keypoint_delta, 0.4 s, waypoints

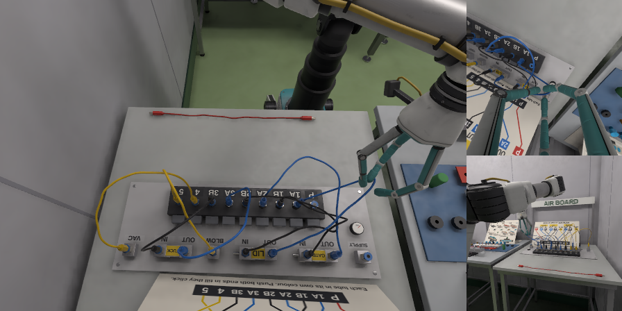R 272 479 165, -13 95 -27, 99 10 -12, 16, tips 0 -16 199, 11 -3 198, -14 8 200. Base. Camera 654, -1 90 43, 100 1 0

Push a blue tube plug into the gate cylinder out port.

R479497569541517541551501523t500499500i504521503m499500500 B500500500
